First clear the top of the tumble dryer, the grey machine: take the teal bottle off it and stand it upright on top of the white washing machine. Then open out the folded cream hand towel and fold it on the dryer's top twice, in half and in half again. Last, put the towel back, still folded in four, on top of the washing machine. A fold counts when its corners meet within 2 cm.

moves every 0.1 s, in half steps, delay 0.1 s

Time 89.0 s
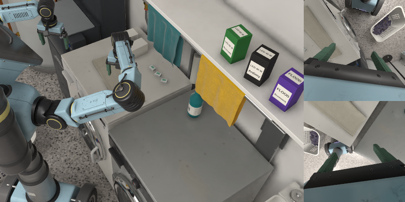C551 R474793525501600500598499478110e486742451 L392784563500600500402500520110e319742549

hold
R500504500 L500504500
R500514500e500514500 L500514500e500514500
R500526500e500528500 L500526500e500528500
R500538500e500538500 L500538500e500538500
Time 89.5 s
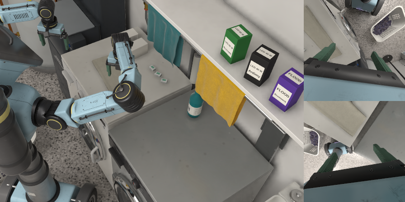C551 R474795524501600500598499478110e486743451 L392786563500600500402500520110e319743549

R500548500e502542499 L500548500e499542503
R500548500e502544499 L500548500e499544503
R500546500e500542500 L500544500e498542501
R500542500e500542500 L500542500e500542500
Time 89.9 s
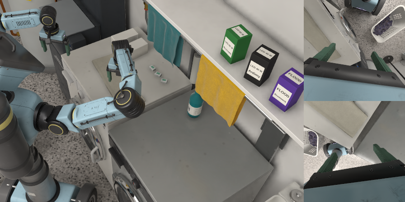C551 R474805525501600500598500478110e486752451 L392796563500600500402500520110e319752550

R500540500e500542500 L500540500e500542500
R500540500e500542500 L500540500e500542500
R500540500e500542500 L500542500e500542500
R500540500e500540500 L500540500e500540500
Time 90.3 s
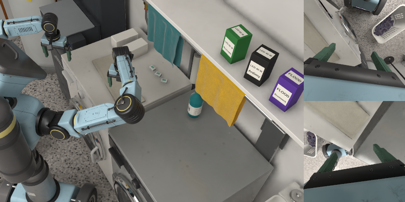C551 R474814525501600500598499478110e486762451 L392805563500600500402500520110e319761550

R500540500e500540500 L500538500e500538500
R500540500e500540500 L500540500e500538500
R500538500e500540500 L500540500e500540500
R500540500e500540500 L500540500e500540500
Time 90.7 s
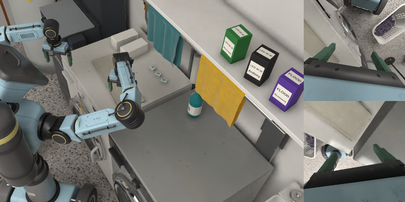C551 R474823525501600500598500478110e486770451 L392814563500600500402500520110e319770550

R500538500e498538501 L500536500e500538500
R500530500e497534499 L500530500e501536497
R500516500e497524499 L500516500e502524495
hold
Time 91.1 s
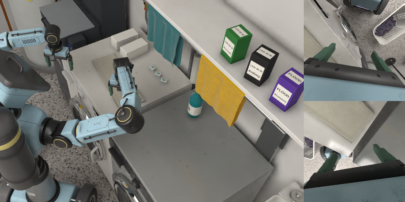C551 R474830525501600500598500478110e486779451 L392821563500600500402500520110e319778550

hold
L500502500
hold
hold
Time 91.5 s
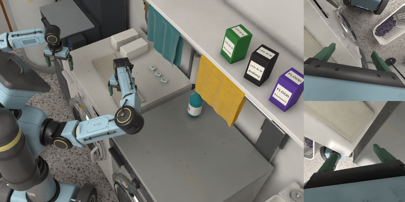C551 R474830525501600500598499478110e486780451 L392821563500600500402500520110e319779549

R510500498503504497500
R523500498508508493500
R539498496515512490500
R551498494519514487500
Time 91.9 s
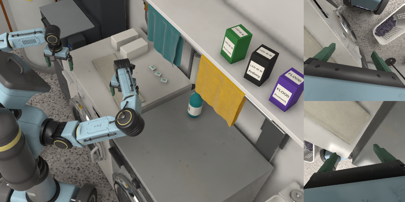C551 R478830524504600504597497474110e486781449 L392821563500600500402500520110e319779549

R557498494520518484500
R561496492523520481500
R563496492523520481500
R562496494523520481500
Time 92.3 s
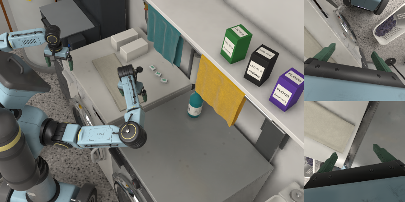C551 R490829523518597519591491460110e490792441 L391821563500600500402500520110e319779549

R562496494523520481500e494516462
R561494492523520481500
R562492490523522481500
R562494490523522481500
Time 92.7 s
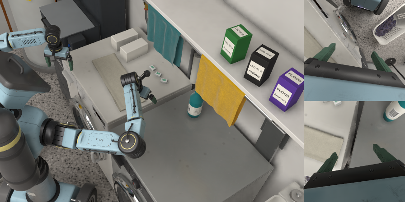C551 R504828521535588531582487445110e489797433 L391821563500600500402500520110e319779549

R562494490523520481500
R562494490523520481500
R564494489523520483500
R565494491523520483500
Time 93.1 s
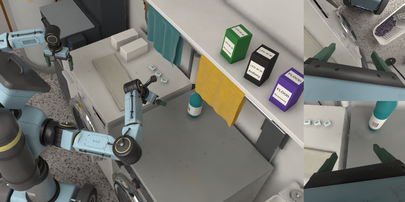C551 R518827519552576539571487431110e485793424 L392821563500600500402500520110e319779549

R565492491523520481500
R567492490523520481500
R569494489523520481500
R567496490523520481500
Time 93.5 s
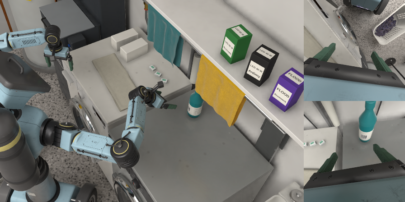C551 R532825517567561542558491419110e483793420 L392821563500600500402500520110e319779549

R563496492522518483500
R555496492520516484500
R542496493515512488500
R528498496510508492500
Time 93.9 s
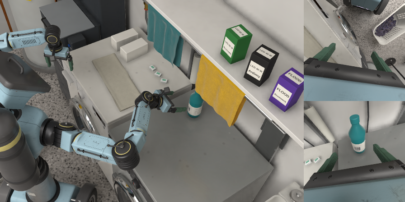C551 R545825515579546540546498411110e483795420 L392821563500600500402500520110e319779549

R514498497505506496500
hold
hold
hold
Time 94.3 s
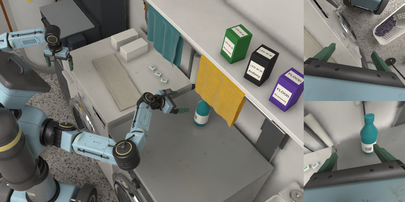C551 R548824514582542539543500410110e484797420 L392821563500600500402500520110e319779549

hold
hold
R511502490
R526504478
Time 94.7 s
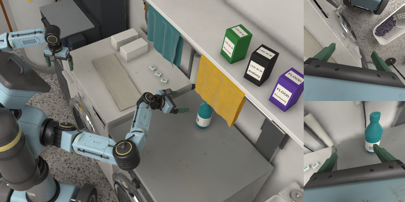C551 R548824514582542539543500410110e484797421 L392821563500600500402500520110e319779549

R542506463
R552510455
R561516463
R569522479
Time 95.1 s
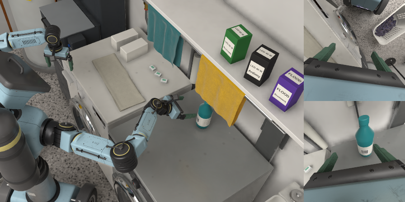C551 R557826506582542539543500410110e482795417 L391821563500600500402500520110e319779549

R569530502
R567532520
R562532530
R558530530
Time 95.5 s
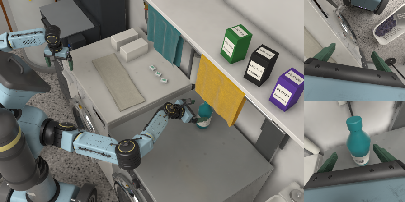C551 R572832507582543539543500410110e486799422 L392821563500600500402500520110e319779549

R544522522
R529514515
R514506508
hold
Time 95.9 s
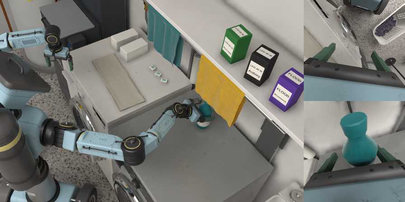C551 R581837512581543539543500410110e490805431 L392821563500600500402500520110e319779549

R500500500
R500500500500500500493
hold
R500500500502500499493
R500500500502500499493
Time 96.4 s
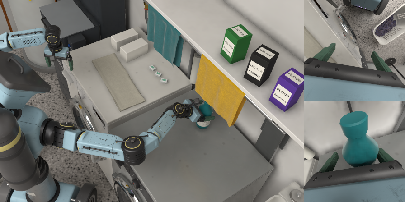C551 R581837512582543539543500410102e491806431 L392821563500600500402500520110e319779549

R500500500500500500500
R501500502500500500493
hold
R500500500500500500493
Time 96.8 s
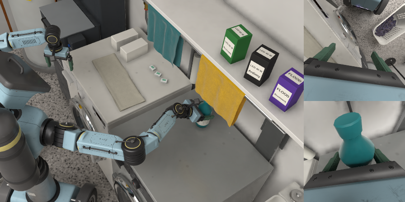C551 R581837512582542539543500410089e490806431 L392821563500600500402500520110e319779549

hold
R500500500500500500493
R500500500
R500500500500500500493
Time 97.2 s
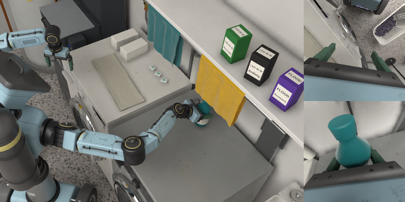C551 R581837512582542539543500410075e490806431 L392821563500600500402500520110e319779549

hold
R500500500500500500493
hold
R500500500500500500493
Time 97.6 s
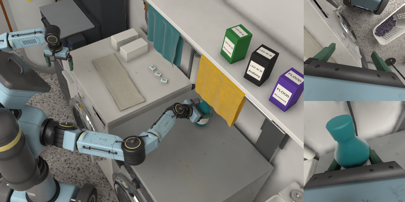C551 R581837512582542539543500410068e490806431 L392821563500600500402500520110e319779549

R500500500500500500504
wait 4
R499480503
R494460507
R479442523500498500500
R460440541499494498500
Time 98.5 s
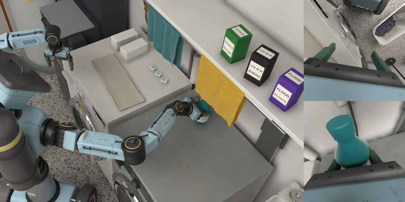C551 R580832513581543539543500410068e490805431 L392821563500600500402500520110e319779549

R442460562499490498500
R430484575500486500500
R424496582502486499500
R422496582502486499500
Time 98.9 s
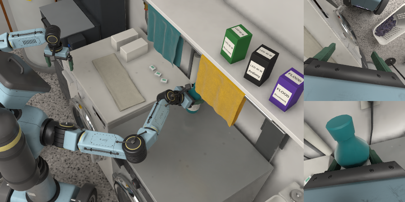C551 R567826527578543545551499414068e491807434 L392821563500600500402500520110e319779549

R421496580500486500500
R423496580500486500500
R423498580500486500500
R423498580500486500500
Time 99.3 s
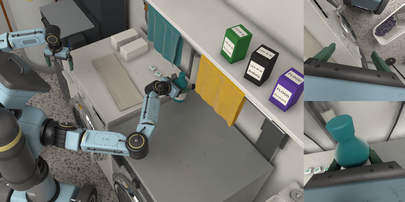C551 R551825545573543553559500419068e494813442 L392821563500600500402500520110e319779549

R422496582502486499500
R422496582502486499500
R421498580500486500500e497538573
R421498580500486500500e493534573
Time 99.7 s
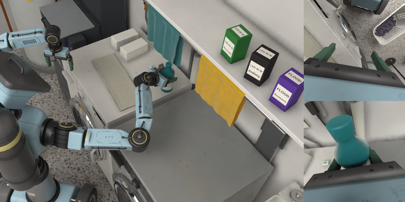C551 R534825562567542561567500426068e495823455 L392821563500600500402500520110e319779549

R423496580500486500500e489528574
R421498580500486500500
R421498580502486499500
R422502578502486499500
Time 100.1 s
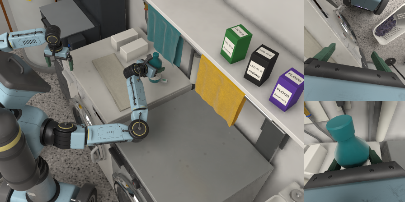C551 R517825580561543567574500433068e493830472 L392821563500600500402500520110e319779549

R434520565500488500500
R450538550500492500500
R472544528500496500500
R489536510
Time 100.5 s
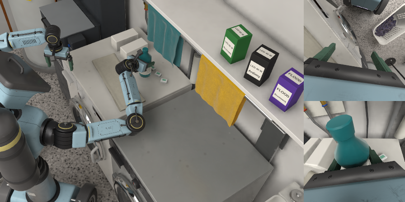C551 R505830593556542571579500438068e488835485 L392821563500600500402500520110e319779549

R498518501
R499504498
hold
hold
hold
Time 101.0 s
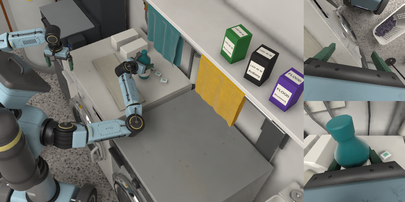C551 R504835594556542572579500439068e488837485 L392821563500600500402500520110e319779549

hold
R497500499
R497504499
R500508500
R500508500
R499510498
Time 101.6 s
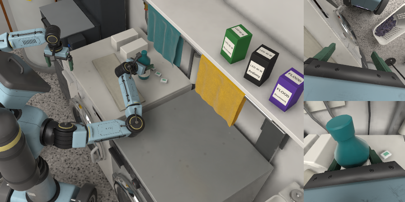C551 R504837594556542572579500439068e487838485 L392821563500600500402500520110e319779549

R499498498
hold
hold
hold
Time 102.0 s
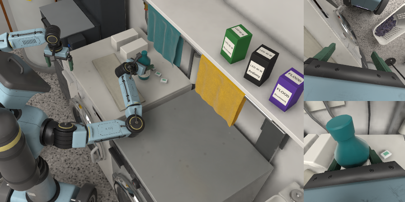C551 R504837594555542572579500439068e488838485 L392821563500600500402500520110e319779549

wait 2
R500500500500500500540
R498500501500500500540
R498500501500500500540
R500502500500500500527
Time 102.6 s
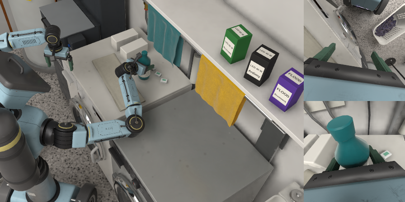C551 R504836594555542572579500439083e487838485 L392821563500600500402500520110e319779549

hold
hold
hold
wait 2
R498500501e507480495
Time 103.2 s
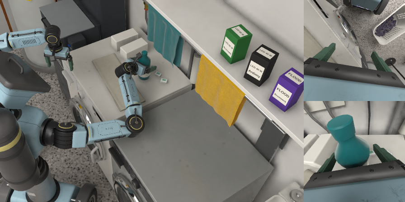C551 R504837594555542572579500439110e487838485 L392821563500600500402500520110e319779549

Re512464491
Re513458489
R500500500498500501500e510460492
R502502499e508464493
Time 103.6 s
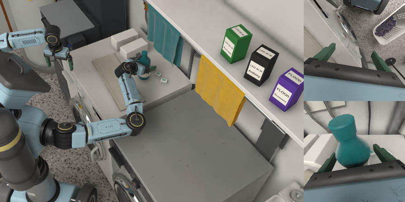C551 R504837594556542572579500439110e489832484 L392821563500600500402500520110e319779549

Re507462495
Re506464493
Re504468494
Re504466494
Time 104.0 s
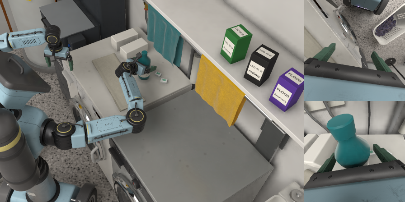C551 R504837594556542572579500439110e491824483 L392821563500600500402500520110e319779549

Re503468497
Re502468495
R499500498e499472496
Re500478496
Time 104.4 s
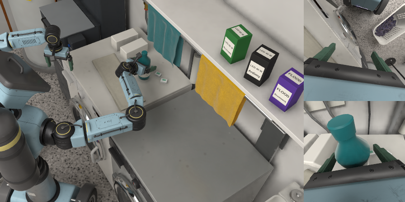C551 R504837594556542572579500439110e491817482 L392821563500600500402500520110e319779549

R500500500
hold
hold
R489492487 L500500500500500500492
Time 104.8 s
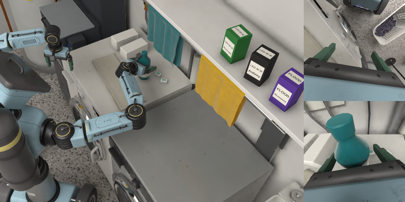C551 R504837594556542572579500439110e491815482 L392821563500600500402500520110e319779549

R476482470 L500500500500500500474
R463470452
R455466436498500501492 L500500500500500500478
R447470421495504504500
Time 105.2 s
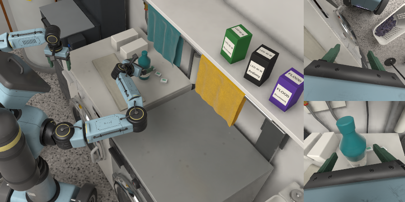C551 R498832586556542572579500439110e492814478 L392821563500600500402500520077e319779549

R448484412493510509477 L500500500500500500485
R456506410488518515500
R465526411484524519475e502490482 L500500500500500500490
R470536413482526520500
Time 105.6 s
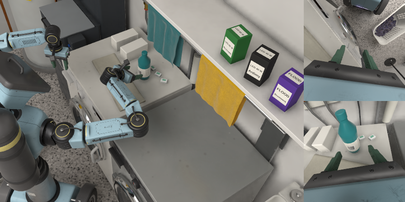C551 R488831567558551563573502432075e494813470 L392821563500600500402500520048e319779549

R470536413480526522477 L500500500500500500490
R470538413480526522500
R471538415482526521480 L500500500500500500492
R470536419482524520500
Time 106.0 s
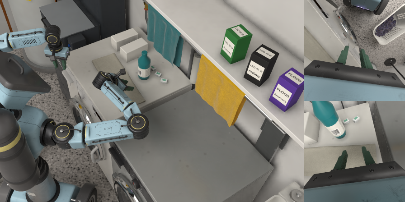C551 R481838549559567545559503419038e495812466 L392821563500600500402500520028e319780549

R473530427484520519491 L500500500500500500496
R480522446488516513500
R489516464491512510500
R494508483 L500500500
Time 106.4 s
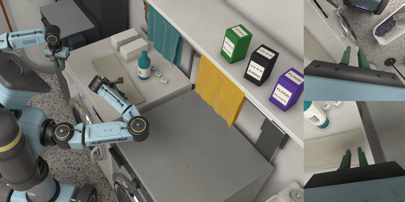C551 R476844535556577530547500412022e495813464 L392821563500600500402500520023e319780549

hold
hold
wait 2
L501500504502500499500
L507500512505500496500
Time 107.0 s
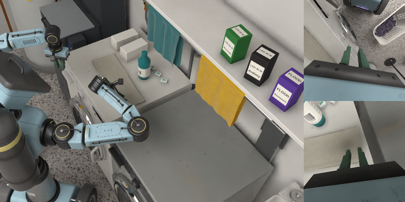C551 R475845534555579528546500411022e495813463 L392821563500600500402500520023e319780549

L512500521511502494500
L517500528514502493500
L520498535517502489500
L523496545521504488500
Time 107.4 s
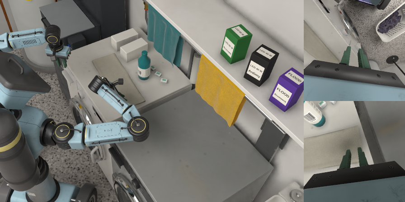C551 R475845534555579528546500411022e495813463 L394821567504600507402503521023e319780549

L526494554527506486500
L531488561530506484500e500508506
L533480567534508483500e501510508
L538474573539510484500e501508504
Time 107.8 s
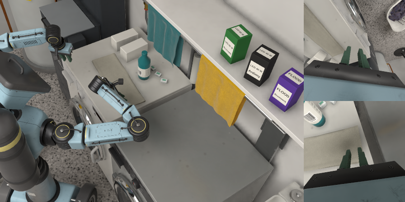C551 R475845534555579528546500411022e495813463 L400819579515596525404508526023e319780550

R499502498 L539466577543512484500e501508502
L540456579548514484500e501508502
R500500500 L538444580551516483500e500508504
L539434577556518485500e497508503
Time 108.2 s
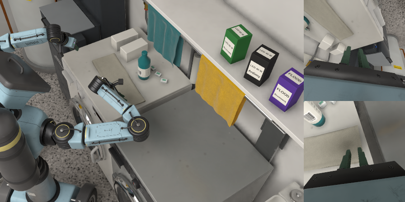C551 R475845534555579528546500411022e495813463 L408812595529581551408509538023e321782550

L539424571562520488500e500510504
L538416563565522491500e500510506
L537408554566524495500e500510506
L537402542570524498500e501510504
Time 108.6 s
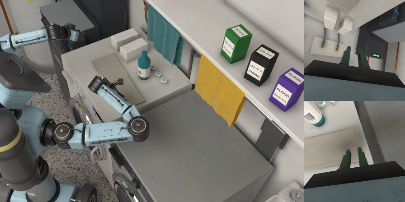C551 R475845534555579528546500411022e495813463 L417797610545550574415497553023e321784551

L538402527572526503500e501512504
L536404512576526508500e502514506
L533406498577524512500e502512506
L536416482576524516500e504512505
